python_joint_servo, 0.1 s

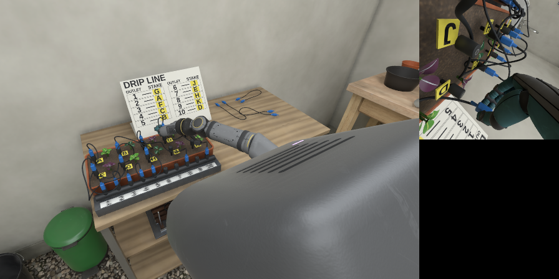R joints 42 48 69 79 9 17 -135, 689 116 1002, 93 2 -36, -3 100 -2, 8, tips 12 28 104, 17 49 105, 4 49 105. Torso joints 418. Base. Camera -75 244 1544, 71 -32 -63, -40 -91 0
arm.servo_j([0.726, 0.843, 1.203, 1.386, 0.165, 0.291, -2.361])
arm.gripper.move(0.008)
arm.move_thumb(0.012, 0.028, 0.104)
arm.move_index(0.017, 0.049, 0.105)
arm.move_middle(0.004, 0.049, 0.105)
torso.move(0.418)
base.move(0.000, 0.000, 0.000)

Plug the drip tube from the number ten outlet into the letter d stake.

arm.servo_j([0.725, 0.853, 1.199, 1.396, 0.160, 0.282, -2.367])
arm.gripper.move(0.000)
arm.move_thumb(0.013, 0.043, 0.099)
arm.move_index(0.017, 0.039, 0.101)
arm.move_middle(0.004, 0.043, 0.102)
